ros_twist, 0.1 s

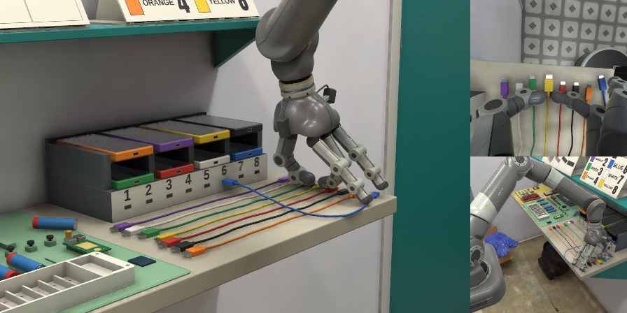R 635 44 8, -3 -27 -96, -100 -7 6, 9, tips 0 -17 157, 30 113 166, 0 15 159, -30 119 162. Camera -204 1061 352, 70 -68 -22, -70 -72 -1

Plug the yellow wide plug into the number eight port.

twist: {linear: {x: 0.000, y: 0.000, z: 0.000}, angular: {x: 0.00, y: 0.00, z: 0.00}}
gripper: {position: 0.006}
thumb: {thumb_x: 0.000, thumb_y: 0.000, thumb_z: 0.000}
index: {index_x: 0.000, index_y: 0.000, index_z: 0.000}
middle: {middle_x: 0.000, middle_y: 0.000, middle_z: 0.000}
ring: {ring_x: 0.000, ring_y: 0.000, ring_z: 0.000}
